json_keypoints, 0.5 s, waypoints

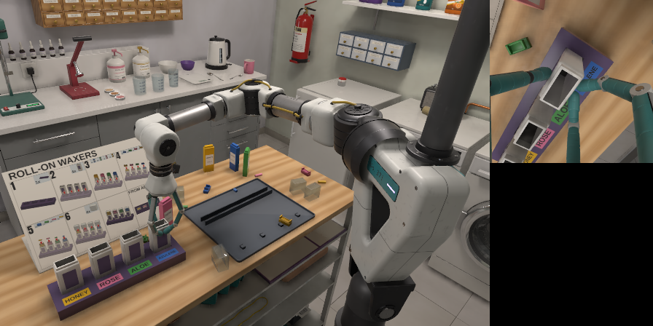R 504 -312 108, 5 0 -100, -56 83 -3, 26, tips 0 -35 199, 6 10 196, -9 9 196. Base. Camera 395 517 811, -13 -86 -49, -99 11 6
{"arm": {"points": [498.3, -311.8, 227.9, 516.9, -331.3, 108.6, 490.7, -292.9, 107.3], "thumb": [0.0, -34.6, 199.0], "index": [6.3, 9.7, 196.3], "middle": [-8.9, 9.1, 196.4]}, "base": [0.0, 0.0, 0.000]}

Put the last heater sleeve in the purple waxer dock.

{"arm": {"points": [498.4, -311.9, 227.6, 528.9, -348.8, 109.0, 478.9, -275.6, 106.4], "thumb": [0.0, -46.3, 199.0], "index": [33.4, 19.6, 199.0], "middle": [-32.9, 19.1, 199.1]}}
